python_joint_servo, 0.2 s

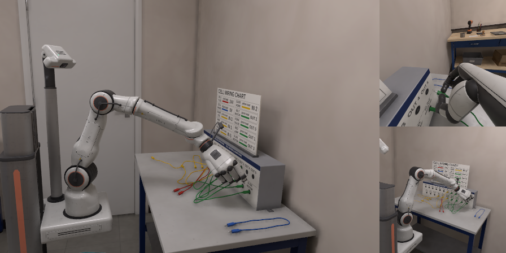R joints 22 12 100 -65 38 118, 699 -345 126, 66 -7 -75, -12 -99 -1, 0, tips 26 53 154, 27 79 157, 9 64 88, -14 62 79, -32 60 72. Torso joints 284. Base. Camera 66 -1282 573, 37 91 -20, 93 -37 4
arm.servo_j([0.386, 0.213, 1.747, -1.128, 0.656, 2.067])
arm.gripper.move(0.000)
arm.move_thumb(0.026, 0.053, 0.154)
arm.move_index(0.027, 0.079, 0.157)
arm.move_middle(0.009, 0.064, 0.088)
arm.move_ring(-0.014, 0.062, 0.079)
arm.move_little(-0.032, 0.060, 0.072)
torso.move(0.284)
base.move(0.000, 0.000, 0.000)

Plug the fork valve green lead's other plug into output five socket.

arm.servo_j([0.376, 0.258, 1.642, -1.022, 0.795, 1.829])
arm.move_thumb(0.028, 0.063, 0.149)
arm.move_index(0.028, 0.069, 0.152)
arm.move_middle(0.009, 0.064, 0.089)
arm.move_little(-0.031, 0.060, 0.072)
